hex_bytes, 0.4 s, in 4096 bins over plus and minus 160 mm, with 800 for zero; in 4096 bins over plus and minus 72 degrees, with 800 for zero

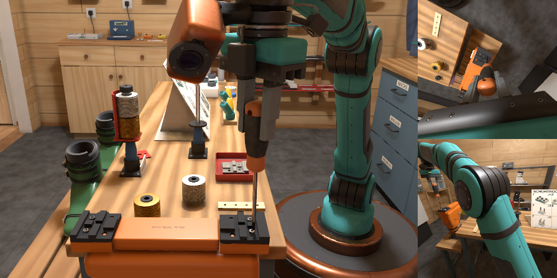R 66 176 483, -1 100 -2, 62 -1 -78, 31. Camera 1292, 0 37 93, 100 -1 0

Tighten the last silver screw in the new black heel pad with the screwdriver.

8047EC80281B813D36CE0
